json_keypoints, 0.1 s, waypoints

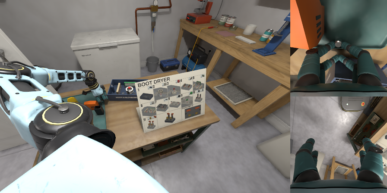R 382 -260 313, 0 0 -100, 0 100 0, 112, tips 19 -66 131, 19 66 131, -19 66 131, -19 -66 131. L 280 604 23, 15 -9 -98, 50 87 0, 10, tips 18 12 130, 19 -14 131, -19 -4 127, -19 6 127. Base. Head 42 48. Camera 110 54 605, 50 45 -74, 67 -74 0
{"right": {"points": [381.9, -259.9, 433.4, 381.7, -325.6, 313.3, 381.9, -193.9, 313.4], "thumb": [18.6, -65.8, 131.2], "index": [18.6, 65.7, 131.2], "middle": [-18.6, 65.7, 131.2], "ring": [-18.6, -65.7, 131.2]}, "left": {"points": [261.8, 614.4, 141.6, 287.5, 617.3, 23.4, 272.5, 591.0, 23.4], "thumb": [18.4, 12.3, 129.7], "index": [18.6, -14.2, 130.7], "middle": [-18.6, -4.1, 127.0], "ring": [-18.6, 6.0, 127.4]}, "base": [0.0, 0.0, 0.000], "head": [0.734, 0.839]}

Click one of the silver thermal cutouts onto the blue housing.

{"right": {"points": [382.2, -259.8, 433.3, 382.1, -325.5, 313.1, 382.3, -193.8, 313.4]}, "left": {"points": [262.3, 614.7, 148.7, 285.1, 613.0, 30.4, 275.2, 595.5, 30.5], "thumb": [18.4, -8.3, 119.9], "index": [18.6, 19.2, 110.8], "middle": [-18.6, 18.1, 112.0], "ring": [-18.6, -16.2, 112.4]}, "base": [0.7, -0.2, 0.000], "head": [0.726, 0.839]}
